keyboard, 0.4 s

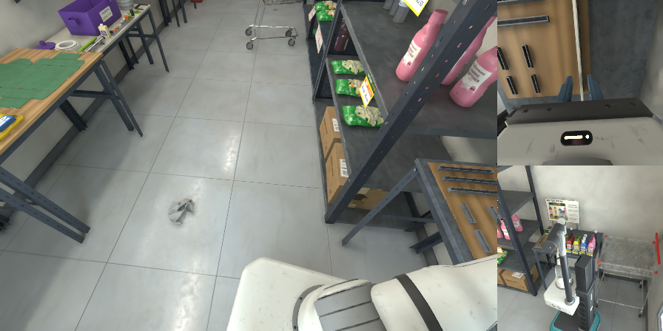R 898 529 222, 1 98 17, 99 0 -10, 28. Base. Camera 1524, 0 79 61, 100 0 0

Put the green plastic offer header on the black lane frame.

> d1 f29
